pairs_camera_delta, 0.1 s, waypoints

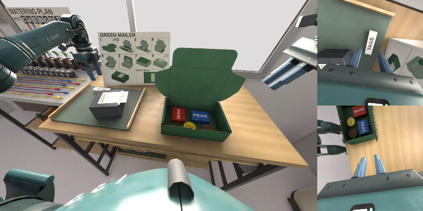R 361 -72 337, -42 62 66, 15 -67 72, 24. L -321 -154 543, 0 73 68, 13 -68 72, 48. Base. Head 8 43. Camera 370, 0 -73 -68

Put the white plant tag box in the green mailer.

R: position x=-1 y=+0 z=+0 rotation rx=+0.1 ry=+0.6 rz=-0.3 | L: position x=+0 y=+13 z=+14 rotation rx=-0.2 ry=+0.2 rz=+0.0 | base forward=+0 left=+0 turn_left=+0.0 | head pan=-1.1 tilt=-0.8
